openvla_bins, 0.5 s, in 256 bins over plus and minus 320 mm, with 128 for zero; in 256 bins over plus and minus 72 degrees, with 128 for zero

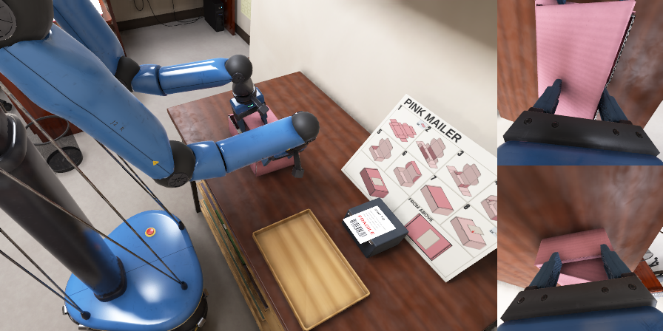R 88 -26 924, -20 29 94, -91 29 -28, 75. L 16 -134 980, 19 56 81, -89 44 -9, 68. Base. Camera 764, 3 -65 -76

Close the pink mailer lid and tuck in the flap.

128 128 128 128 128 128 203 114 136 128 123 120 135 179 128 128 128
